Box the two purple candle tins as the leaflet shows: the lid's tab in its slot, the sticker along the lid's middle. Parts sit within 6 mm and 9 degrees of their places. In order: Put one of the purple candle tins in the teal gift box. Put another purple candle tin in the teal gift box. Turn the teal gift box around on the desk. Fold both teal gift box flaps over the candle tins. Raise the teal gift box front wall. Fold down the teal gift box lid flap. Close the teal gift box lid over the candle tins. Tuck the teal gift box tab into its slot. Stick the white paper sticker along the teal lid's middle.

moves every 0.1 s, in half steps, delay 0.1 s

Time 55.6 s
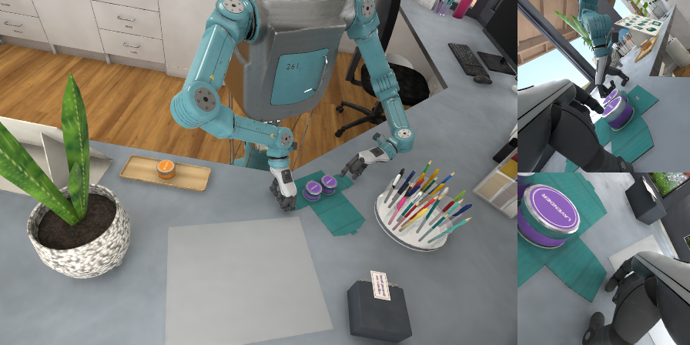C547 R543693395485599498549506413022t516522606i517572607m506544575e478607396 L605683423457587475575550543054t515501625i515406625m506456574e645641512

L496506500
R502504504 L492506497t500501499
R504504505 L487504495
R507504506 L486502493
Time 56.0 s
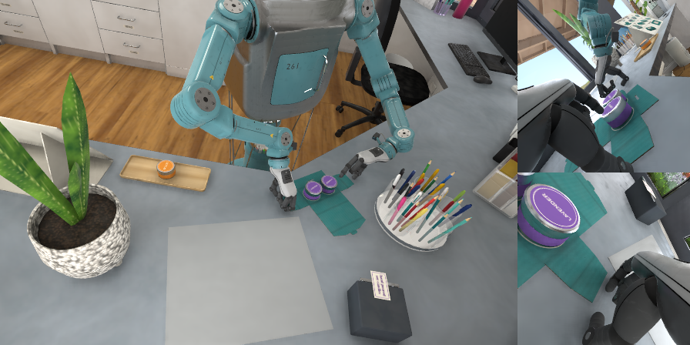C547 R543693395485599498549506413022t516522606i517572607m506544575e478607396 L605683423457587475575549543054t515501625i515406625m506456574e645641512

R509504505 L486502493
R507504506 L488502492
R504504505 L489502494
hold
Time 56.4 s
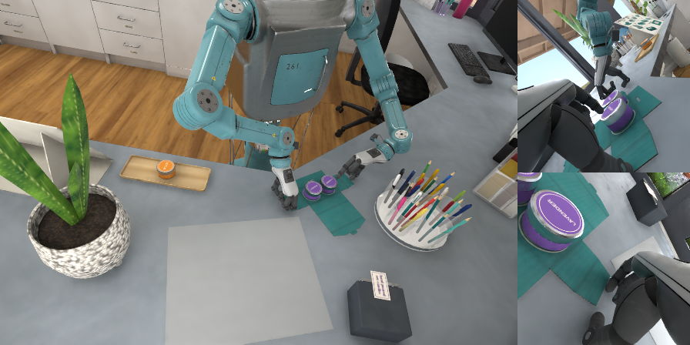C547 R545693396485599498549506413021t516522606i517572607m506544575e479608396 L602683421457587475575550543055t515501624i515406625m506456574e644642510

Lt500499501
Ri499501502 Lt500498501
hold
Lt500497501
R502506504i499502502 L497504499
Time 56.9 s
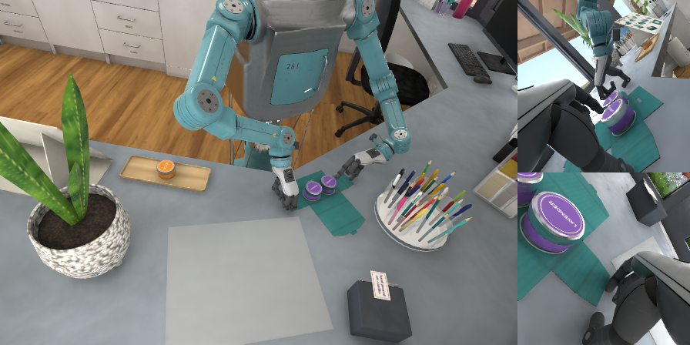C547 R545693396485599498549506413021t516522606i517572607m506544575e480608396 L602683421457587475575549543056t515503624i515406625m506456574e644642510

R503506503 L496506500t500496500
Lt500496500
hold
Lt501495501
Lt501494501
Ri499503501 L497504499
R502504504 L497502499t501493501
R503500503 L497500497
R503496503 L497494497t501493501
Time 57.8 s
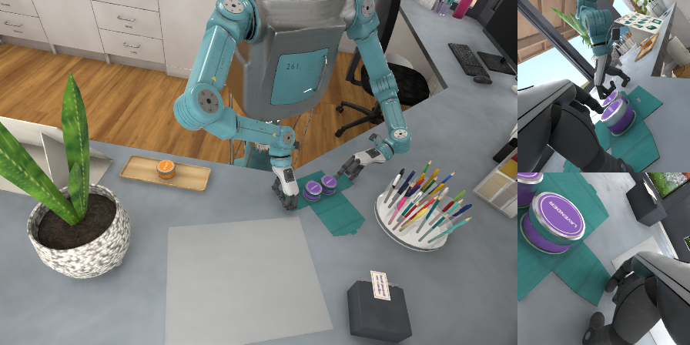C547 R545693396485599498548506413022t516522606i517573607m506544575e480608396 L602683421458587475575549544056t515503624i515406625m506456574e644642510

R505492502 L495490498t501492501
R505488502505498496500i500501501 L495486498
R508484503506498489500 L495486498t501491501
R508482503511498480500i500499499 L491484495
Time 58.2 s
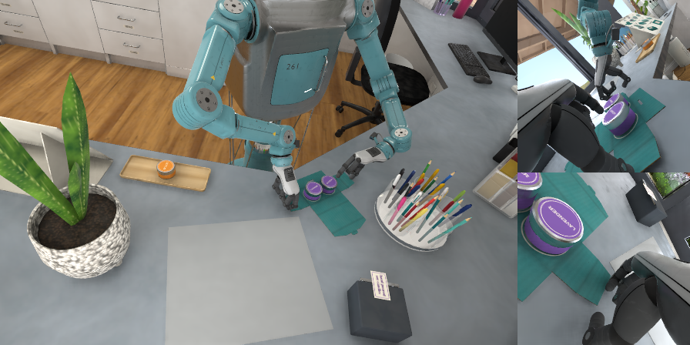C547 R545691397487599500549507413023t516522606i516575609m506544575e479607396 L601681421457587475575549544057t515503624i515406625m506456574e644642510

R510482504515498474500 L487482495t501490501
R514486507516498471500i500498498 L484484494t500489501
R513490510515498474500i500498499 L484488494
R510496509509498485500i500498500 L489494494t501489501
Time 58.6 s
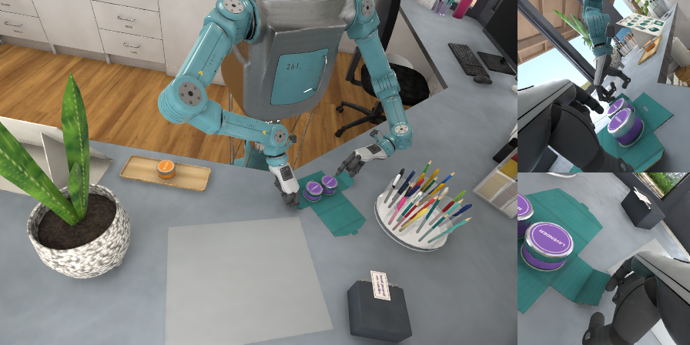C547 R548688398504599510550506414022t516521606i516574608m506544575e470605398 L599678420457587475575549543052t515498625i515406625m506456574e645641510

Lt500503500
Ri500499500 Lt500507499
Lt499507499
L498500501502498499500
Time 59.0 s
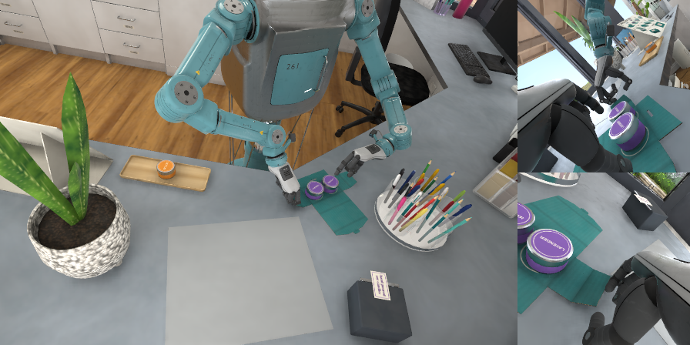C547 R548688398508599512551506414022t516522606i517572608m506544575e468605399 L598677419457587475575550543052t516498625i515406625m506456574e644641509

R500502500495500509500e518496492 L493500499505490496500
R498502501490500517500 L488498497509480492500
R498506501486500528500 L481496497515468485500
R497508499483500531500 L477494497518458481500
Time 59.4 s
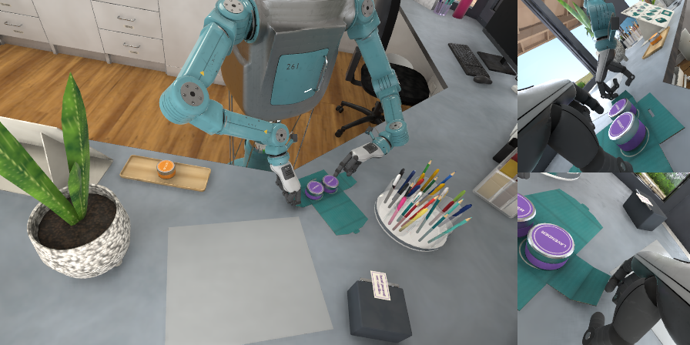C547 R548688398500600508550507414021t516522606i517572608m506544575e471605398 L597677419463590476572544553054t515500624i515406625m506456574e645641510

R495500498 L474492496518456481500
R493490499500500500500 L473492492519456483500
R506484508511500480500 L472494490519454483500
R526484519517500469500e470494506 L475500487521454482500
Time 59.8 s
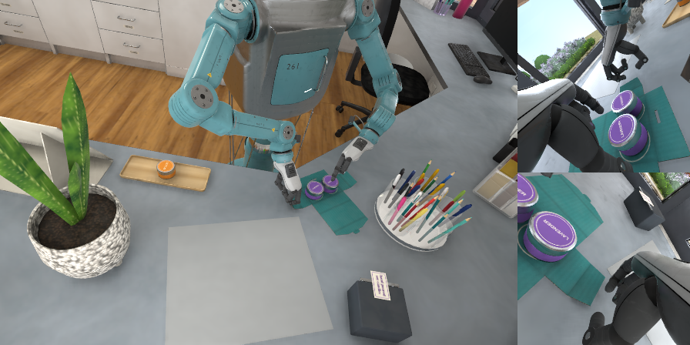C547 R547688398492600503550507414021t516522606i517572608m506544575e477606396 L592676418483597481556526579054t515500624i515406625m506456574e646640510

R539492529519500468500 L478510485525454483500
R544502531516500471500 L482520484526458485500
R540514527511500480500 L486534488519470490500
R533522521 L493542494511484495500
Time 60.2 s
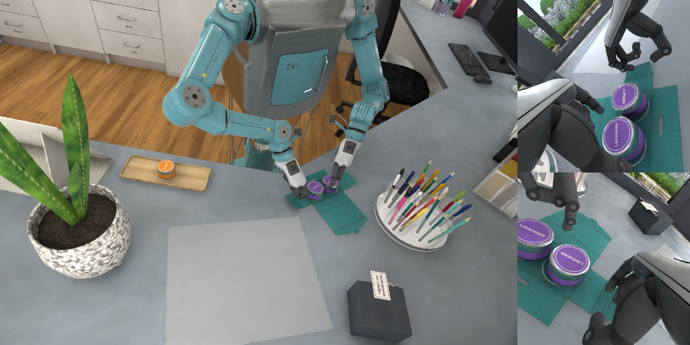C547 R556687405513598515551507414021t516522606i517572608m506544575e473607398 L588679416498600495530505595054t515500624i515406625m506456574e635646503

R523522514503500497500 L497538499
R515518509 L500526500
L498514501
L501506502
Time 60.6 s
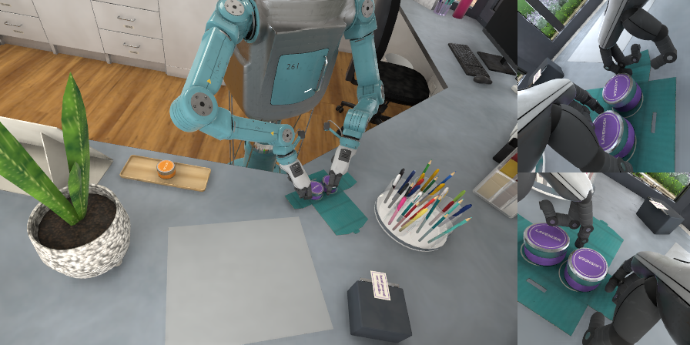C547 R560691407516597518551507415021t516522606i517572608m506544575e476612398 L587686415499600498526502597054t515500624i515406625m506456574e630648501

hold
R500500500
Lt500496500i500504500
R507500501 Lt501493497i500509493
R512498502 Lt501489490i500513485
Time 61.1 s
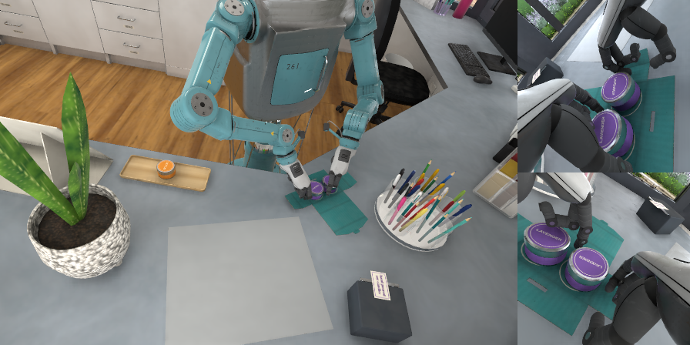C547 R560691407516597517551507414021t516522606i517572608m506544575e477612398 L587686415499600498526502597051t515498624i515408625m506456574e630648502

R512498502 Lt501488483i501512483
R510498502 Lt500491486i500506493
R506500504 Lt499496498i500499502
R503500503 Lt498500506i500503503m500500499
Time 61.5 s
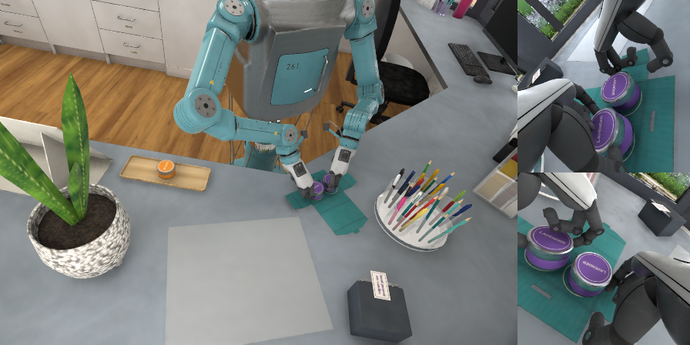C547 R563690408516597517551507415021t516522606i517572608m506544575e479612398 L587686415499600498526502597034t517486609i515418611m506456574e630648502

Lt499498507i501508501m500500497
Lt500496503i501509499
Lt501493499i501508497m500500497
L500502500i501506497m500500497
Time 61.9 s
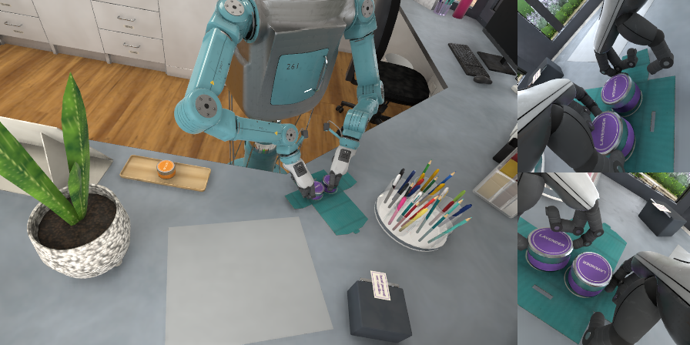C547 R563690408516597517551507414021t516522606i517572608m506544575e479613398 L587686415499600498526502597035t515488616i515421613m506456571e630648502

Lt501492498m500500497
Lm501500497
Lm501500497
R501500502
R503500501 L502500499t501493499m500500497
R503500503i500501500
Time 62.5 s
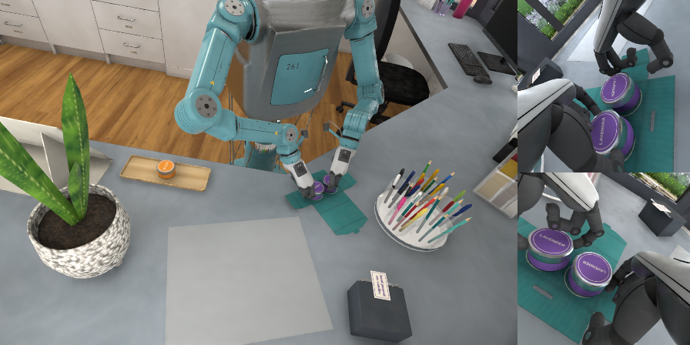C547 R563690408516597517551507414021t516522606i517572608m506544575e479613398 L587686415499600498526502596034t516488615i516421611m507456566e630648502

R503500501 L504500500
R503500501 Lm500499498
hold
hold
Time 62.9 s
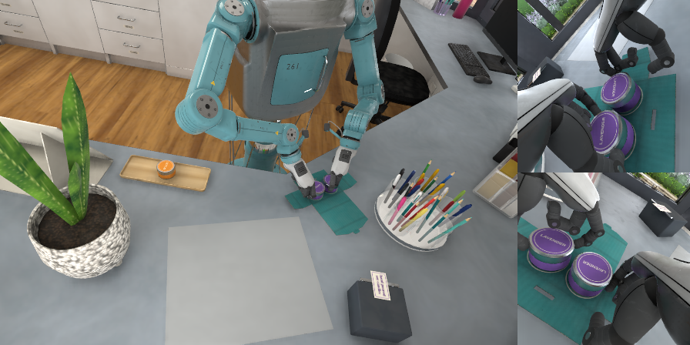C547 R563690408516597517551507414022t516522606i517573608m506544575e480613398 L588686415499600498526502597034t516488614i516421611m507456564e631648502

Ri500499500
R499500498 Lt500495499i500505499
R494500496e498492496 Lt500498500i500502500
R488502492498500501500 Lt500501501i500500501
R485502491495500509500 Lt500501502i500499503
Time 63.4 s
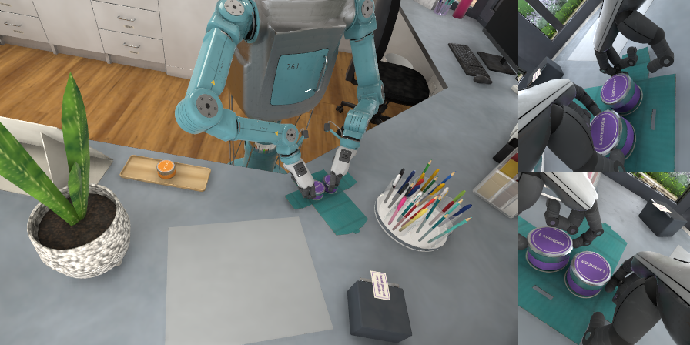C547 R563690408516597517551507415021t516522606i517572608m506544575e480612398 L588686415499600498526502597035t516488614i515420611m507455563e631648502

R486506493492500517500 L500498500t500502504i500498504
R491508495488500518500 L500486500t500501504i500498504
R497510497489500515500 L503472501500502500500t500503507i500495509m500501502
R497510499494500511500 L507456506494508502500t497509506i500493509m500501506
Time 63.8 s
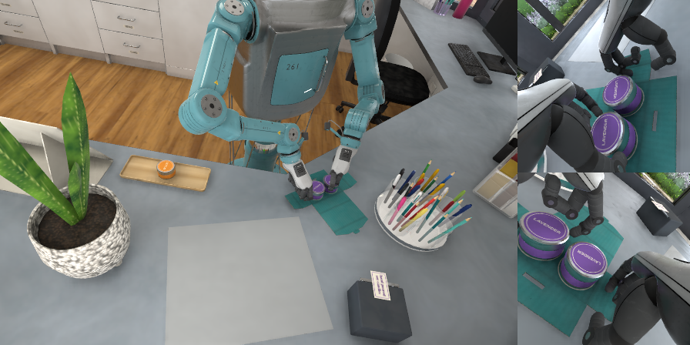C547 R560692406506599511551506414021t516522606i517572608m506544575e482612397 L588684415499600498526502596039t516491619i515417617m507455563e631648502

R497510499 L515448509489516505500t498508504m500502507
R500508500 L523460514482528508500t500506502i500494503m500501507
R500508500 L530478515477536512500i500495501m500500505
Ri500501501 L534492518476540515500m500499504
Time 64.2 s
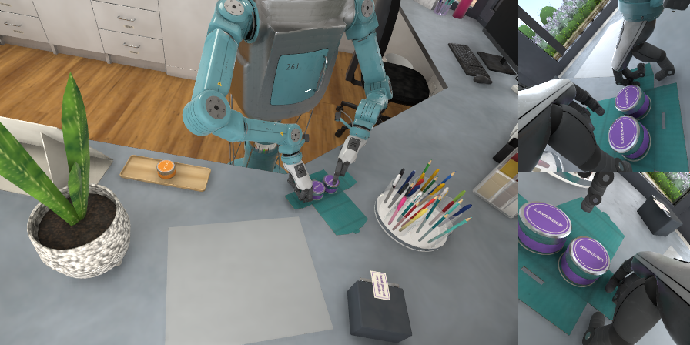C547 R560693406502600509551506414021t516522606i517571607m506544575e484613397 L591675417494599488541513590052t515500625i515407626m507457571e638645505

L538496517478540516500
R499506503i499502502 L539502514481540517500
L540506511482540519500
Ri499503502 L541508511482542519500
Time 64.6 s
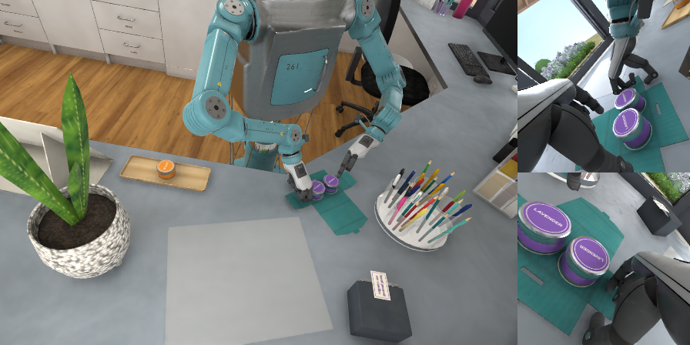C547 R560693406503600508550506414021t516522606i517571607m506544575e484613397 L599675421478595477562532571054t515500625i515406625m507456574e650637513

L539508510484542518500
L533516510486536517500
Ri499503502 L525528509488530514500
L516530506492518508500
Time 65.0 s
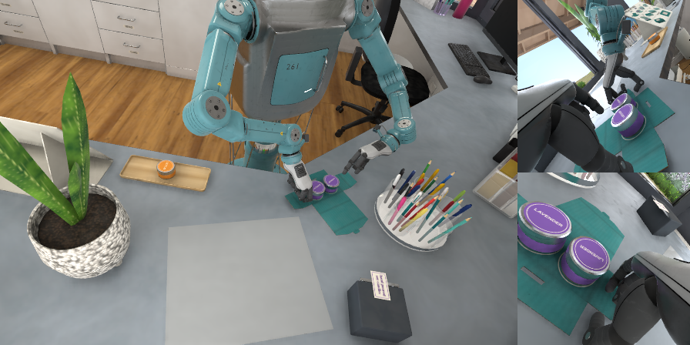C547 R560693406503600508550506414021t516522606i517571607m506544575e484613397 L606677423460588475574547548054t515500625i515406625m507456574e651636514

Ri499504503 L505522502
L501514502
hold
hold
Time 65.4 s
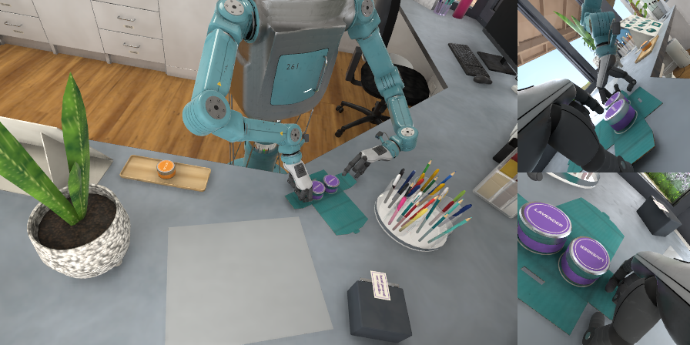C547 R559693406503600508550506414021t516522606i517572607m506544575e484613397 L607681424457587475575550543054t515500625i515406625m507456574e648639512

hold
R500510500i499504503 L498504496
R501512502 L495508493
Ri499505503 L492506492
R499512503503500501500 L491504493
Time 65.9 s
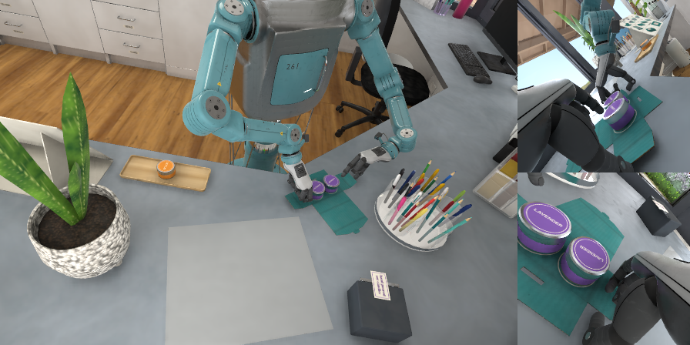C547 R560693406503600508550505414021t516522606i517571607m506544575e484613397 L606682423457587475575550543054t515500625i515406625m507456574e648639511

Ri499506503 L491502493
L491502493t500499500
Ri499506504 L494502496
Ri499507504 L495500498
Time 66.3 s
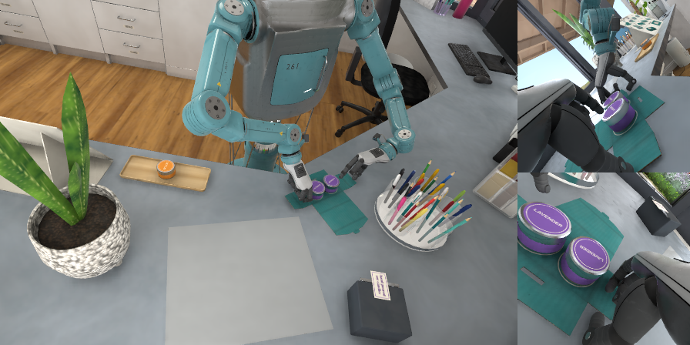C547 R560693406503600508550505414021t516522606i517571607m506544575e484613398 L605683422457587475575550543056t515502625i515406625m507456574e647640510

L497496497t500498500
L497492497
L497490497t500496500
L496488495
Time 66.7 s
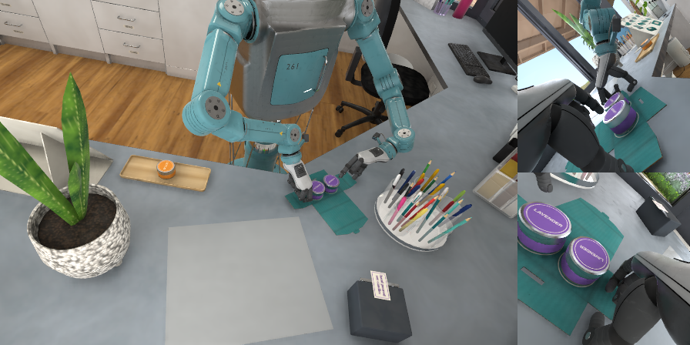C547 R560693406503600508550505414021t516522606i517572607m506544575e484613398 L604681422457587475576549543058t515504624i515406625m507456574e647639510

Ri498508504 L493484494t501494500
Ri498508505 L491482495
L489484494t501494501
L488490492t501495501
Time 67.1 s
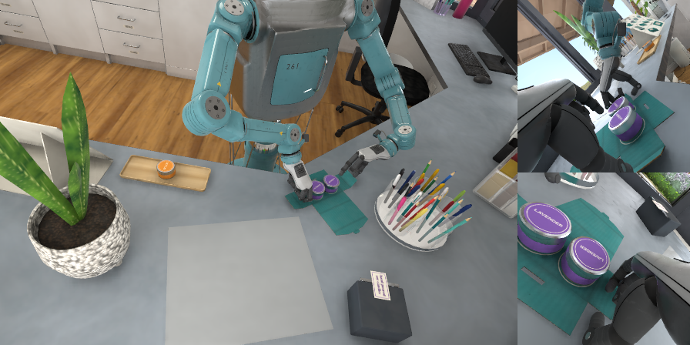C547 R560693406503600508550505414021t516522606i517572607m506544575e484613398 L603678421458587475576549543055t515501624i515406625m507456574e648638510

L491494495
Lt501495501
Ri498508504 L497502499
hold
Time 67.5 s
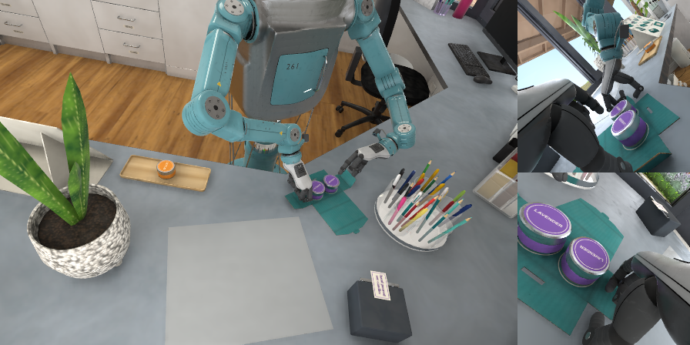C547 R560693406503600508550505414021t516522606i517572607m506544575e484613398 L602676420458587475576549543053t515500624i515406625m507456574e648638509

Ri498509504
Lt502498500
hold
R500512500 L504506500
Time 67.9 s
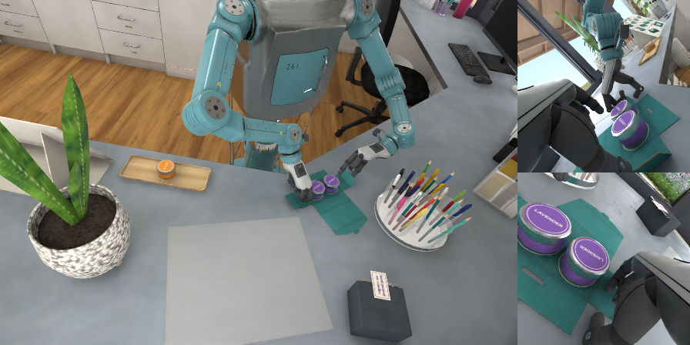C547 R560693406503600508550505414021t516522606i517572607m506544575e484613398 L601676420458587475576549543053t515499624i515406625m507456574e648638509

R500510500 L519512509t502499501
R502504499i498509505 L530522515
R501494497504500500500 L527530512t500501500
R494482492506500498500e487480495 L517532508t499502500
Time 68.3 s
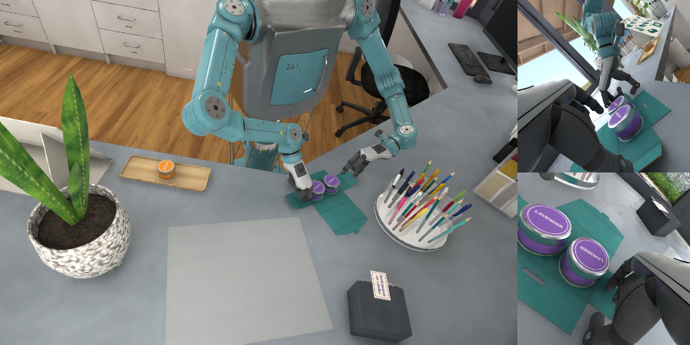C547 R560693406503600508550506414022t516522606i516573608m506544575e484613397 L605678422457587475576550543052t516498625i515406625m507456574e648638511

R475472478505500496500i499505501e459468496 L508520503t499502499
R457470466505500491500i501496498e435464501 L503510501
R443484459505500491500i501493496e421468510 L498506501500500500500
R442504462505500491500i501493497e428478515 L498506501
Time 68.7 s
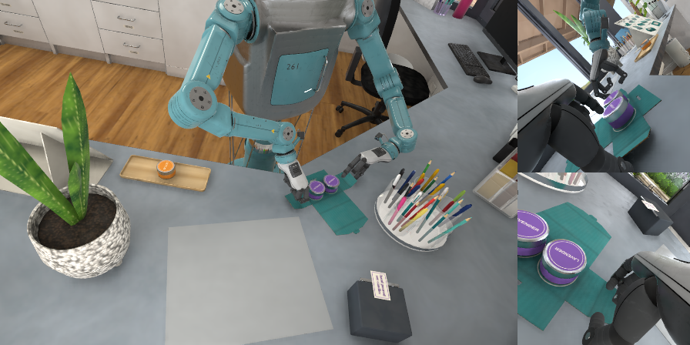C547 R554687401508599512551506414024t516521606i516578611m506544575e476607397 L607683423457587475575550543054t515500624i515406625m507456574e647640511

R460524472506500489500i501496498 L500504500
R479534487506500489500 L500504500
R495528498507500491500 L497504499
R503516503505500491500 L497504497t500501500
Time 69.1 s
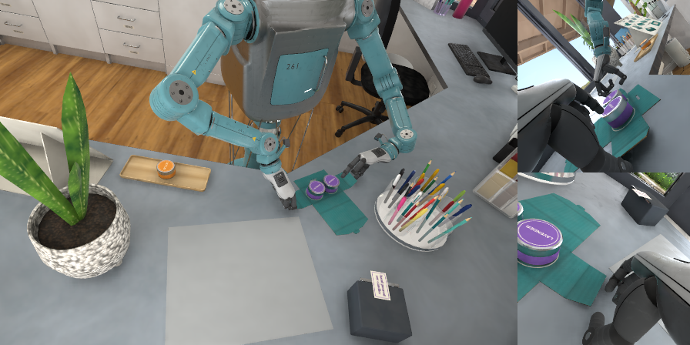C547 R547692396515598516551506414022t516522606i517572608m506544575e465606400 L607683423457587475575550543054t515500624i515406625m507456574e647640511

R508508503504498494500 L491504495
R509500505502496495500 L489502494
R508494503501492493500 L486502493t499501501
R506490504502490490500 L486498493
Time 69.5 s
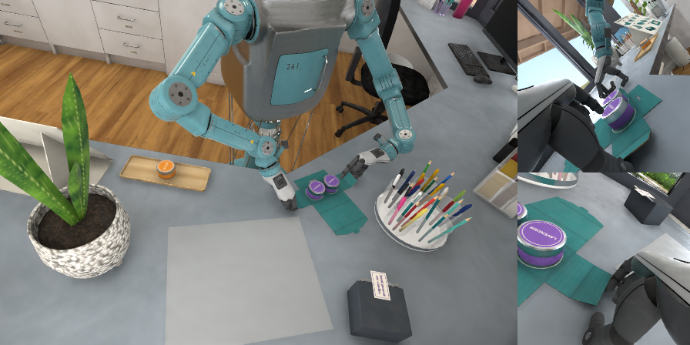C547 R548693397519596519553506416021t516522606i517572608m506544575e464607401 L605683422457587475576549543054t515501624i515406625m507456574e647640511

R508488503502488490500 L486494493
R513486505502486490500 L483490492
R517486508501484493500 L483484492t500499500
R517488508500484496500 L483482492
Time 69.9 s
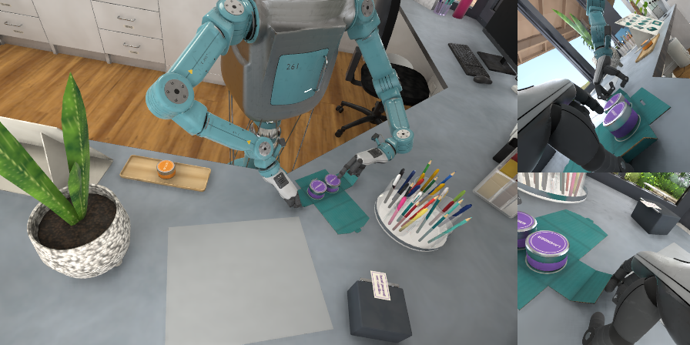C547 R550690398524595522561503421021t516522606i517572608m506544575e462606401 L602682421457587475575550543056t515502625i515406625m507456574e646640509

Ri500501500 L490488496t500498499
R503498501499498498500
hold
Lt501498500
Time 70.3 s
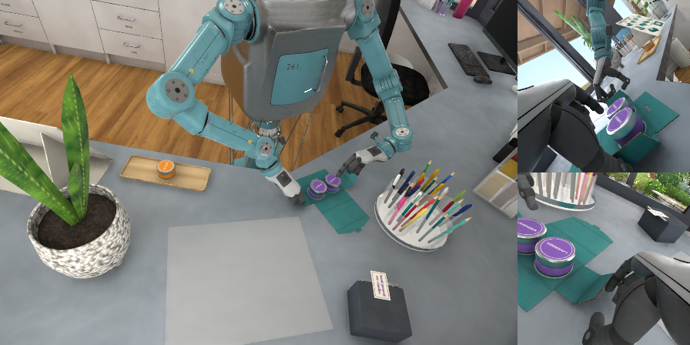C547 R552689399524594523566502424022t516522606i517573608m506544575e463605401 L601680420457587475575550543055t515502624i515406625m507456574e646640509

hold
hold
R506504504500496500500 L502498504t501498501
R512502508500492500500i500499500 L501494506500498500500
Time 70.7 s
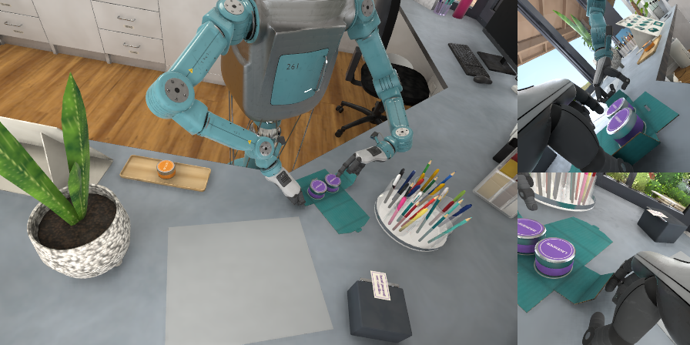C547 R552689399524594523566502425022t516522606i517573608m506544575e462605401 L601680420457587475575550543055t515501624i515406625m507456574e646640509

R518490512498484496500 L493484505
R522474510496478491500 L483476501
R526466511497472488500 L474468496e509490496
R528466510497468488500 L466466493t500499500e507490491
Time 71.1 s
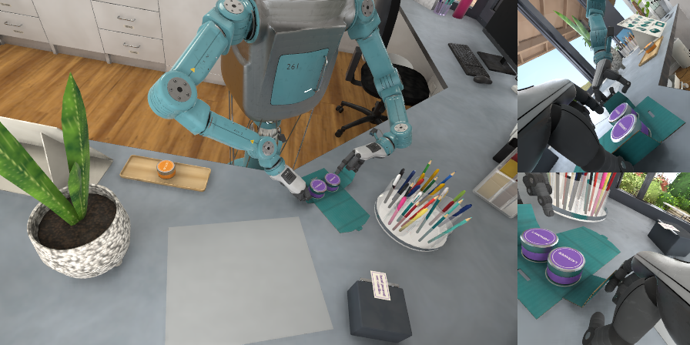C547 R556686401525593525575498434021t516522606i517572608m506544575e464604400 L598676421457587475575550544054t515500625i515406625m507456574e647639510

R533470510493468490500 L464468492e502494488
R533478510492472492500 L464474492e497498488
R519488505496482495500 L476486495e499498492
hold
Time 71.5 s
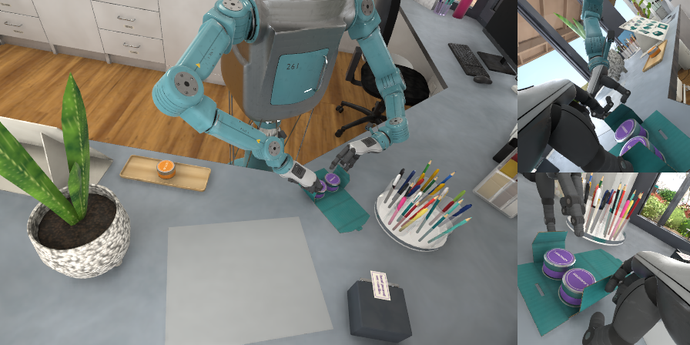C547 R563680404526593527587490452021t516522606i517572608m506544575e468599397 L591670419457587475575550544053t515500625i515406625m507456574e648638508

L500498500t500501500
hold
R501500502500498500500 L500500500
R507500506497492499500 L491500499498498496500
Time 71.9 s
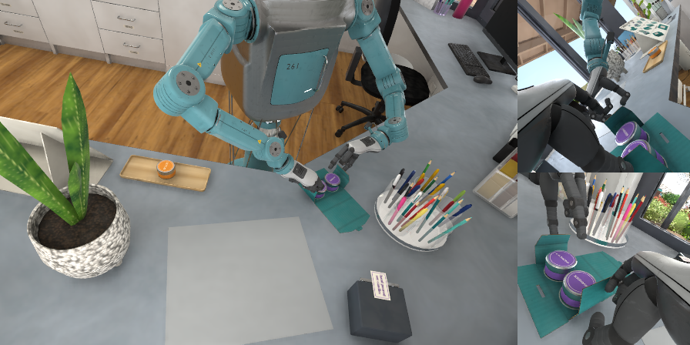C547 R563680403526593527588489453021t516522606i517572608m506544575e469598397 L591669419457587475575550544054t515501625i515406625m507456574e648637507

R514500507496484500500 L480500500497496493500
R517500508495482498500 L476498499497496493500
R517502508495480498500 L475500498498496490500
R518506507495478498500 L472508495500496480500
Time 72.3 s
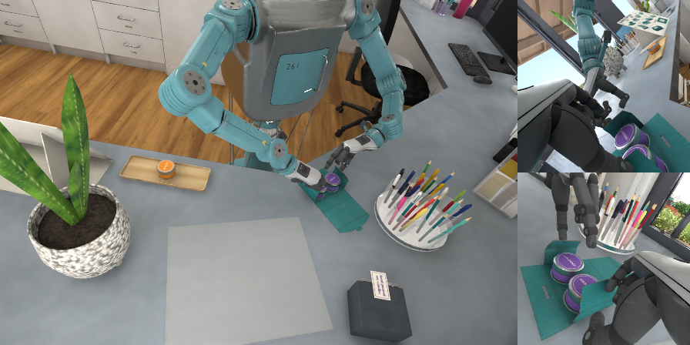C547 R566680405524593527592487463021t516522606i517572608m506544575e472597395 L587669419462588473576547545055t515501625i515406625m507456574e648637507

R520510507492476497500 L466518493502498473500
R518514507495482498500 L471524493503498471500
R514516507497492499500 L476526495502496469500
R508514503i500501500 L482526494502496469500
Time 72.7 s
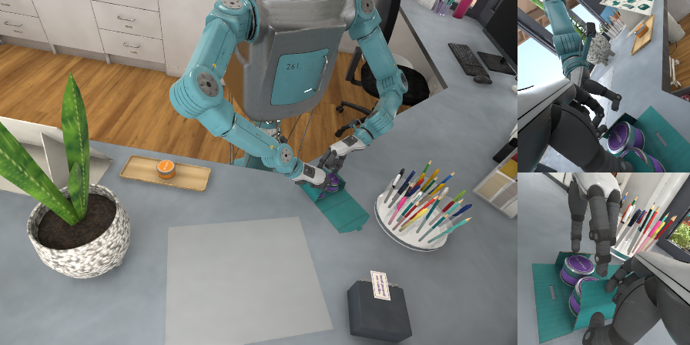C547 R569682407522594526596484477021t516522606i517572608m506544575e479596394 L582673417480594473583531547055t515501625i515406625m507456574e647636502

R503512503 L485526496503496471500
R500510500 L491522495503494472500
R500508500 L495518498504494474500
L497514499504496479500
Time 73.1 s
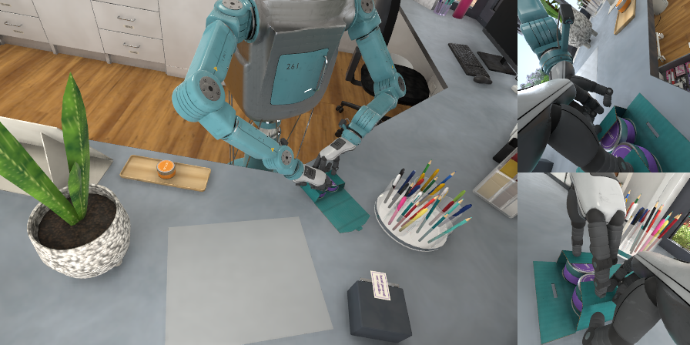C547 R570684407522594526596484477022t516522606i517573607m506544575e480599394 L580678416502597475586511551055t515501625i515406625m507456574e643637496

R501504497 L499512498504496483500
hold
hold
R500502500 Lt501500499
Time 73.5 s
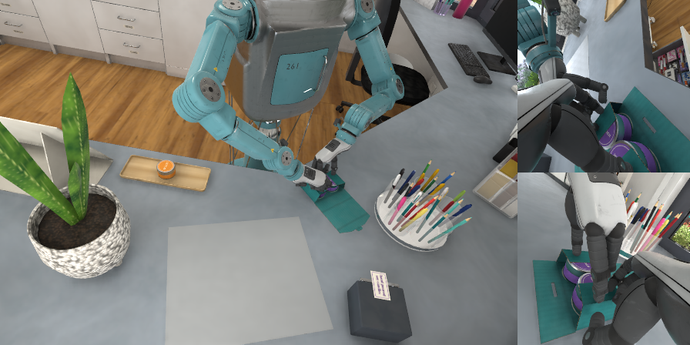C547 R570685407522594526596484477022t516522606i517573607m506544575e480599394 L579679416512597477585501553054t515500625i515406625m507456574e640637493

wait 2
R500504500i499500501
R499506498
R497508497 Lt501500501
R494508496 L503504501500500500500
